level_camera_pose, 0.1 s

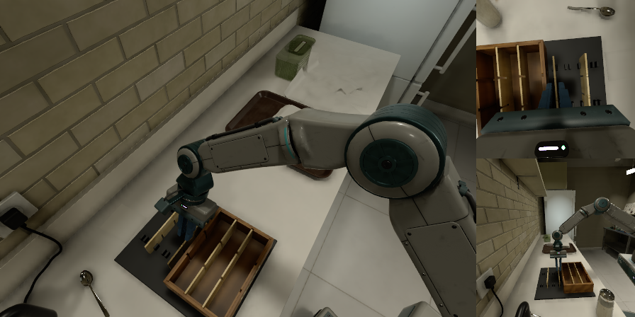R -122 640 271, -21 92 -32, -85 -1 53, 12. Camera 734, 1 78 62, 100 -1 0
R469660318479592468415499553012

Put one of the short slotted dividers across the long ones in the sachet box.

R470661318
